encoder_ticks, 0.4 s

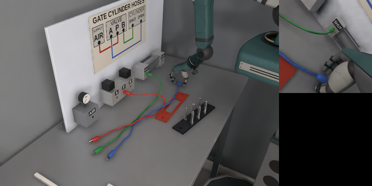R joints -2 64 127 -48 -12, 468 22 17, 3 -12 -99, 98 20 0, 34, tips 15 22 124, 21 71 125, 4 71 125. Torso joints 860. Base. Camera -176 992 713, 58 -60 -55, -72 -69 0
2025,2772,3489,1500,1913,34,15,22,124,21,71,125,4,71,125,860,0,0,2048

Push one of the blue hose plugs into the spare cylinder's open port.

2025,2780,3485,1497,1913,26,15,27,124,22,67,125,4,67,125,860,0,0,2048
